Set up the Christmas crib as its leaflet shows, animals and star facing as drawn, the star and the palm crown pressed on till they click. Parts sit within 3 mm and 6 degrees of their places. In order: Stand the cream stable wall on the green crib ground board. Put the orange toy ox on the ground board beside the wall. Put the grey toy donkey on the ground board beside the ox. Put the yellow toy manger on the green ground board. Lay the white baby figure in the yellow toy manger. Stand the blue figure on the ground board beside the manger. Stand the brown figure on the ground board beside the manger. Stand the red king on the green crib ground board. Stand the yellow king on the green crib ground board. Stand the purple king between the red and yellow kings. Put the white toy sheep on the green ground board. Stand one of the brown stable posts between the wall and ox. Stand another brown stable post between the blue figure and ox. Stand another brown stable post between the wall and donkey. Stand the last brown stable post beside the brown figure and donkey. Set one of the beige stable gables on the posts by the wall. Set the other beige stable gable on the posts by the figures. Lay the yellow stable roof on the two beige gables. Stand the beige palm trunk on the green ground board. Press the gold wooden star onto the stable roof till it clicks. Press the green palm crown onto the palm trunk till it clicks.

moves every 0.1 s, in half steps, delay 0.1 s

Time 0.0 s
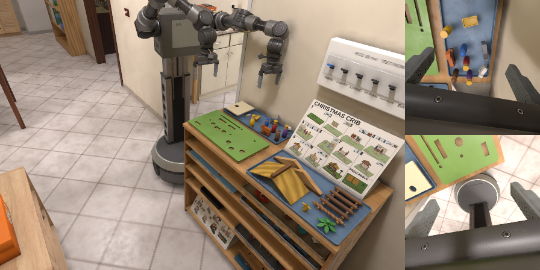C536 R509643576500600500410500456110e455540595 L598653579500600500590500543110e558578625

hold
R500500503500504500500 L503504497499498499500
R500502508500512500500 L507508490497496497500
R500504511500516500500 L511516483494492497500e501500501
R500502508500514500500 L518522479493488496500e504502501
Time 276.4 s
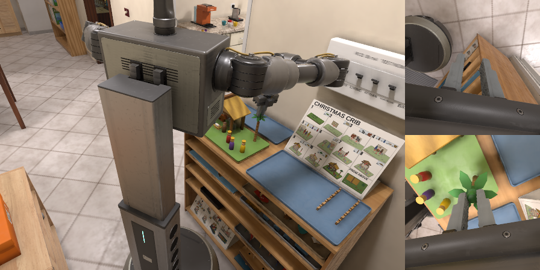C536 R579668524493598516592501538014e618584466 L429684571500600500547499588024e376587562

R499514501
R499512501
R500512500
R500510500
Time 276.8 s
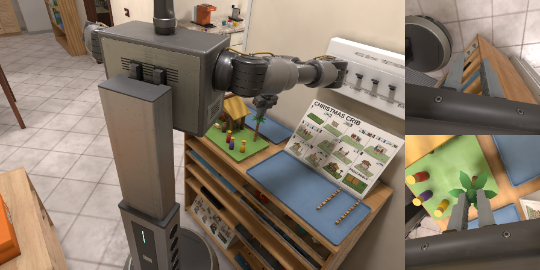C536 R579671524493599515592501538014e617586467 L429684571500600500547499588024e375587562

hold
hold
R500508500
hold
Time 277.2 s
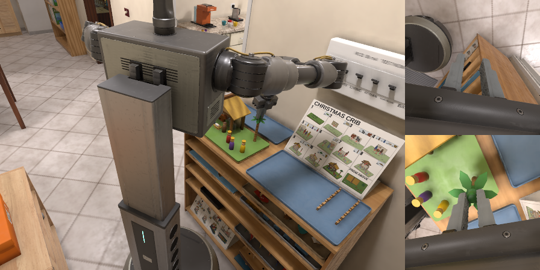C536 R579671525493599516592500538014e617586467 L429684570501600500547499588024e376587562

hold
R500506497
R499504499
R500500500
R500498500
R500494500
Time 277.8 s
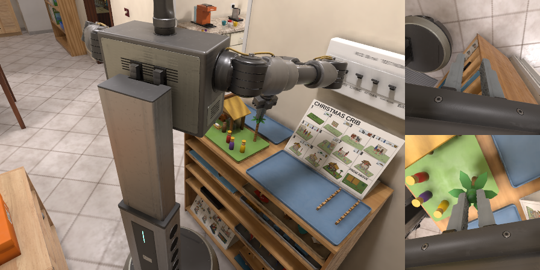C536 R579671524493599516592500538014e617586467 L429684570500600500547499588024e376587562

R501492499
hold
hold
R500500500
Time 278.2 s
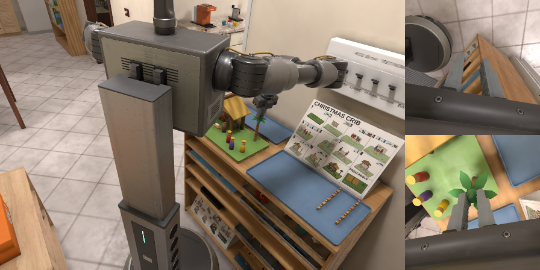C536 R579670524493599515592500538014e618586466 L429684571500600500547499588024e375587562

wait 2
R500502500
R501504499
R501506499
R500506500500502500514
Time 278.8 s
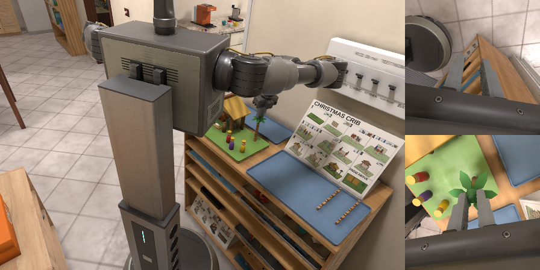C536 R579671524493599515592501538014e617586466 L429684571500600500547499588024e375587562

R500504500500500500508
hold
R499502499500500500500
hold
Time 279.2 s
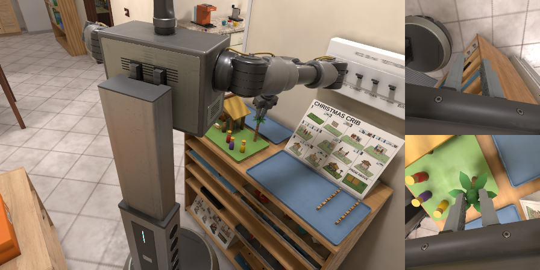C536 R579671524493599516592501538022e617587466 L429684571500600500547499588024e376587562

R500500500
hold
hold
hold
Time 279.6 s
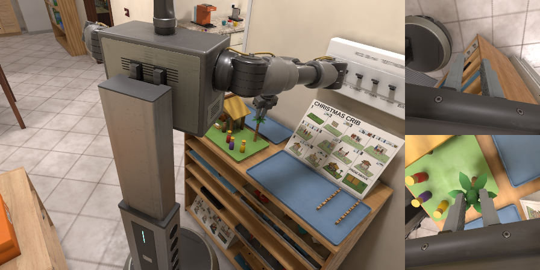C536 R579671524493599516593500538022e617587466 L429684571500600500547499588024e376587562

R499482499
R500460497
R503428489503494500500e514440486
R507412467506486503500e525422460
R516424429510470507500
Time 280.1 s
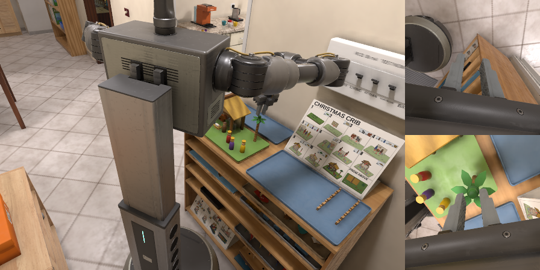C536 R579666524493599516593500538022e619581465 L429684571500600500547499588024e376587562

R526454391511456511500
R533472372516450513500
R533476381516452513500
R526482402513458510500
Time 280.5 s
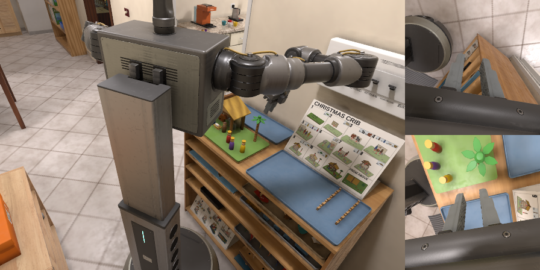C536 R584652506482596521579501561022e628574441 L429684571501600500547500588024e376587562

R518486428510466510500
R511490452506478506500
R508492469503486503500
R504496484501494501500
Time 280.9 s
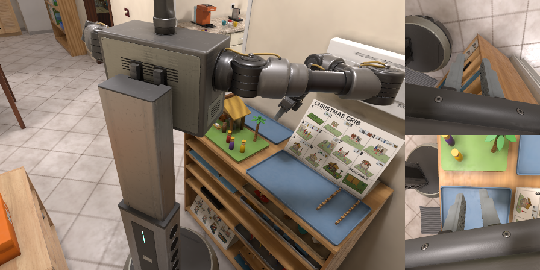C536 R589649490471593523562500578022e630574418 L429684570500600500547499588024e376587562

hold
R501500499
hold
hold
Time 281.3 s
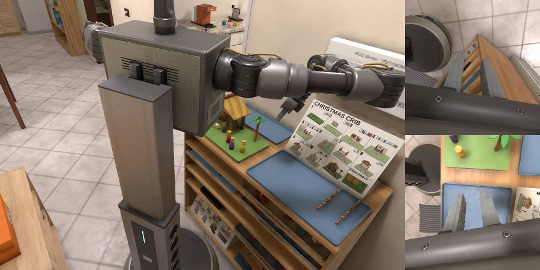C536 R590649488470593522560500580022e630574415 L429684570500600500547499588024e376587562

hold
hold
hold
hold
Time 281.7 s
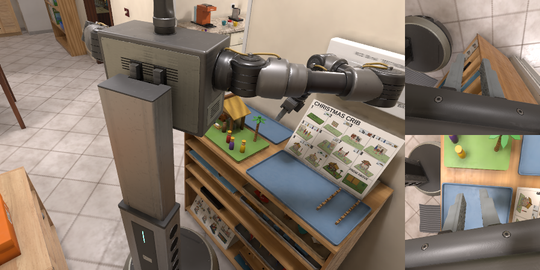C536 R590649488470593522560500580022e630574415 L429684571500600500547499588024e376587562

hold
hold
hold
hold
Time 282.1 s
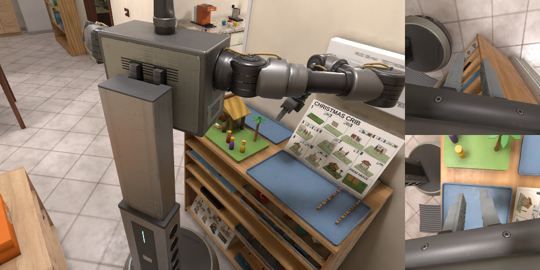C536 R590649488470593522560500580022e630574415 L429684571500600500547499588024e376587562

hold
hold
hold
hold
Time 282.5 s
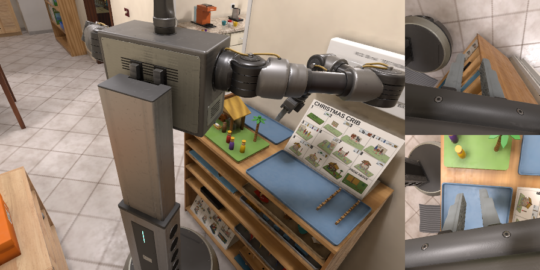C536 R590649488470593522560500580022e630574415 L429684571500600500547499588024e376587562

done
